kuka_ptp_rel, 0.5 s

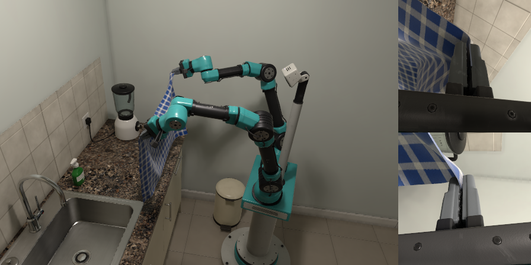R joints -38 23 84 -73 34 -27, 685 13 1447, 92 17 -36, 36 7 93, 2. L joints 15 6 70 -4 48 74, 577 592 1387, 79 5 -62, 61 12 79, 2. Camera 13 1561 2135, 26 -80 -55, -94 -34 5

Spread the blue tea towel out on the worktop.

R: PTP_REL {A1 3.82, A2 11.03, A3 -13.57, A4 3.51, A5 -3.07, A6 -5.86}
R: GRIP(0.0)
L: PTP_REL {A1 -0.72, A2 11.06, A3 -14.24, A4 -3.04, A5 -4.18, A6 1.72}
L: GRIP(0.0)
